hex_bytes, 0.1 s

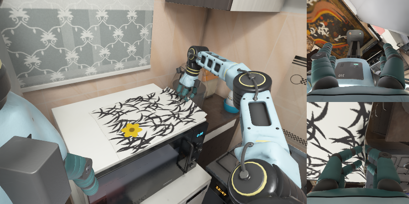R 176 426 736, -11 99 3, 81 7 59, 0, tips 19 3 125, 19 16 133, -19 15 133, -19 3 122. L -81 175 51, 0 100 0, 16 0 99, 112, tips 19 66 131, 19 -66 131, -19 -66 131, -19 66 131. Camera 458, 4 53 85, 100 -7 0

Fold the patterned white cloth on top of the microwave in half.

80C7BB7D96EF7E17F6FFF800800800800800800800800800800800800801800800800800800000800800800800800800800800800800800800
